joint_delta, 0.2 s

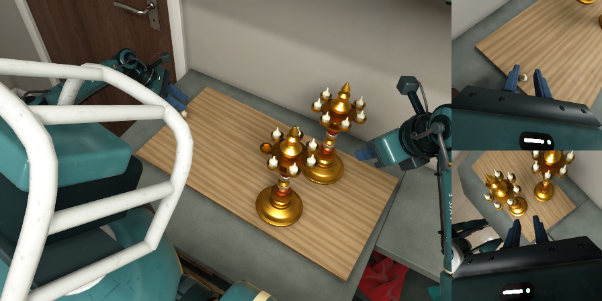R joints 73 53 -37 99 -84 100 -16, 489 -244 344, 26 46 -85, 87 -50 0, 26. L joints 59 46 -59 54 -69 62 -69, 622 310 70, 35 -62 -70, -86 -50 1, 30. Torso joints 414. Base. Camera -52 -268 927, 53 33 -78, 53 -85 0

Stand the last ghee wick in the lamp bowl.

L486486503475504492475500
